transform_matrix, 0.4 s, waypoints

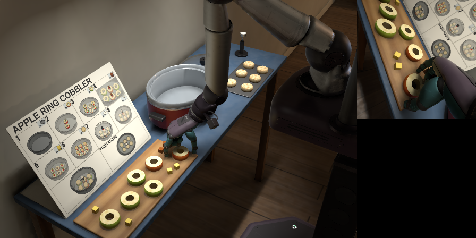R 401 219 28, 0 0 -100, 73 68 0, 51, tips 15 2 125, 15 92 126, 6 44 74, -10 40 66, -21 39 60. Base. Camera -172 1027 890, 47 -66 -59, -82 -57 -2
matrix: -0.683 0.731 -0.001 0.401 0.731 0.683 0.001 0.219 0.001 0.000 -1.000 0.028; gripper: 0.051; thumb: 0.015 0.002 0.125; index: 0.015 0.092 0.126; middle: 0.006 0.044 0.074; ring: -0.010 0.040 0.066; little: -0.021 0.039 0.060
base: 0.000 0.000 0.000

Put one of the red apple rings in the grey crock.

matrix: -0.683 0.731 -0.001 0.401 0.731 0.683 0.000 0.219 0.001 0.000 -1.000 0.028; gripper: 0.035; thumb: 0.015 0.011 0.125; index: 0.015 0.079 0.126; ring: -0.010 0.041 0.066; little: -0.020 0.039 0.060
